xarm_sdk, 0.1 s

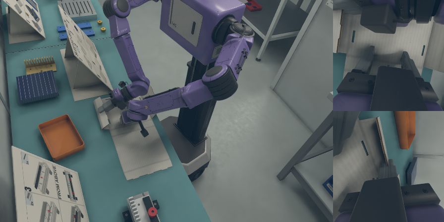R 544 -17 882, 84 -23 -50, 48 -14 87, 2. L 463 91 870, -13 -49 -86, -97 25 0, 66. Base. Camera 877 742 1820, -46 -47 -75, -78 61 10
right.set_servo_cartesian([544.4, -16.7, 881.7, 119.8, -0.1, 74.4])
right.set_gripper_position(19)
left.set_servo_cartesian([463.0, 91.4, 869.9, -180.0, -30.2, -104.7])
left.set_gripper_position(595)
base.move(0.0, 0.0, 0.0)

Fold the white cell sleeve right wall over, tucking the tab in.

right.set_servo_cartesian([542.4, -16.6, 874.9, 121.5, 0.0, 74.5])
right.set_gripper_position(26)
left.set_servo_cartesian([463.9, 91.1, 862.8, -179.9, -30.1, -104.3])
left.set_gripper_position(597)
